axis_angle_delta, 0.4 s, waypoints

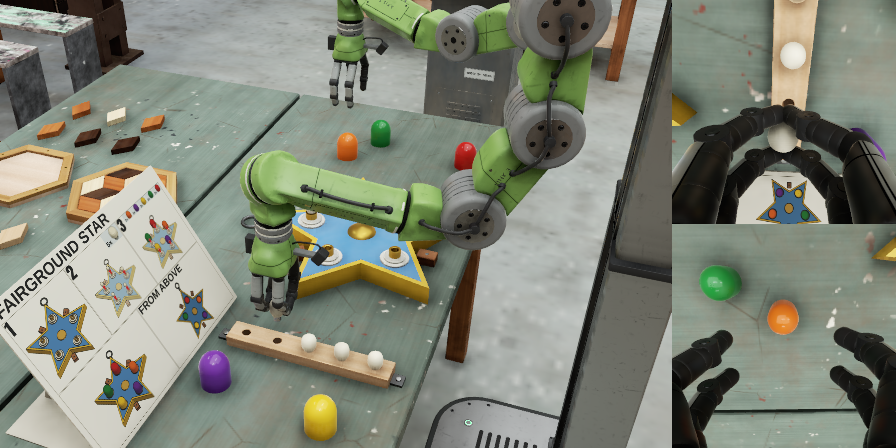R 559 -387 176, 0 0 -100, 0 100 0, 82, tips 18 -49 147, 18 49 147, -18 49 147, -18 -49 147. L 453 302 99, 1 0 -100, -2 100 0, 0, tips 19 4 146, 18 -6 146, -18 -6 146, -18 5 146. Base. Camera 29 1187 941, 28 -77 -57, -94 -34 0

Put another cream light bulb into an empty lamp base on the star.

right position: 0.0 0.0 0.0; rotation: -0.21 -0.98 0.03 0.1; gripper: 8.2; thumb: 0.0 0.0 0.0; index: 0.0 0.0 0.0; middle: 0.0 0.0 0.0; ring: 0.0 0.0 0.0
left position: -0.1 -4.8 4.6; rotation: -0.01 0.05 1.00 10.2; thumb: 0.0 -1.6 -0.9; index: 0.0 2.4 -1.4; middle: 0.0 2.4 -1.3; ring: 0.0 -2.4 -1.4
base: 0.0 0.0 0.0
